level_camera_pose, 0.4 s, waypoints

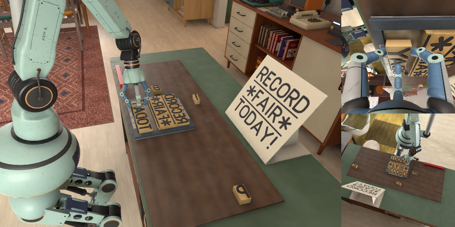R -133 589 857, 10 95 -31, 96 -18 -22, 48, tips 0 -35 147, 30 19 147, -21 12 144. Base. Camera 1435, 0 60 80, 100 0 0
R467647464510595469596482478048t500500500i500500500m500500500 B500500500

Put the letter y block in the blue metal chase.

R467647464510595469596482478066t500493499i506503500m487507502
